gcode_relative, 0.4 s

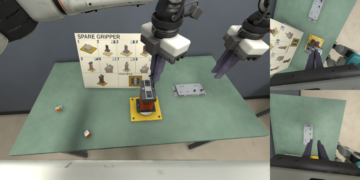R 481 -351 1011, 0 0 -100, -100 0 0, 22. L 418 -72 1053, 0 0 -100, -81 -58 0, 4. Base. Head 0 54. Camera 142 0 1358, 58 0 -81, 0 -100 0

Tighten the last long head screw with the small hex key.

T2 G91 G1 X-0.5 Y0.2 Z6.6 A0.1 B0.1 C8.9 S0.0
